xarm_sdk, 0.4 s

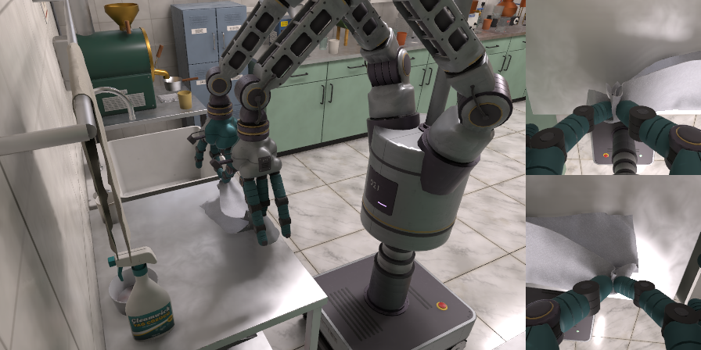R 671 -264 990, 0 -4 -100, 18 -98 3, 0, tips 0 -16 232, 37 124 232, 0 12 235, -37 124 232. L 678 40 1040, 0 3 -100, -3 -100 -3, 0, tips 0 18 232, 37 -136 228, 0 -10 235, -37 -125 232. Camera 1034 856 1695, -36 -78 -52, -91 42 0
right.set_servo_cartesian([670.8, -264.2, 989.6, 178.0, 0.3, 10.3])
right.set_gripper_position(0)
right.move_thumb(0.0, -15.5, 232.3)
right.move_index(36.8, 123.9, 232.1)
right.move_middle(0.0, 11.8, 234.9)
right.move_ring(-36.8, 124.1, 232.4)
left.set_servo_cartesian([678.2, 39.8, 1039.5, -178.0, -0.2, -1.5])
left.set_gripper_position(0)
left.move_thumb(0.0, 18.0, 232.1)
left.move_index(36.8, -136.4, 227.9)
left.move_middle(0.0, -10.2, 235.2)
left.move_ring(-36.8, -124.9, 232.1)

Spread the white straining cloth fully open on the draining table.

right.set_servo_cartesian([670.6, -264.3, 989.6, 178.0, 0.3, 10.3])
right.move_thumb(0.0, -5.2, 227.9)
right.move_index(36.9, 124.3, 231.9)
right.move_middle(0.0, -5.6, 227.5)
left.set_servo_cartesian([678.2, 39.8, 1039.6, -178.0, -0.1, -1.5])
left.move_thumb(0.0, 6.7, 227.9)
left.move_index(36.9, -142.3, 223.9)
left.move_middle(0.0, 6.6, 228.0)
left.move_ring(-36.9, -125.1, 232.0)
